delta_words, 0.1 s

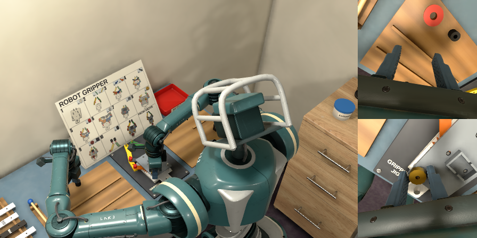R -49 1330 1027, 0 100 0, -12 0 99, 32. L -345 1278 913, 0 100 0, 30 0 95, 52. Base. Camera 1386, 2 71 70, 100 -3 0

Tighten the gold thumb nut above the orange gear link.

R up 1 ccw 18 close 18 B500500500
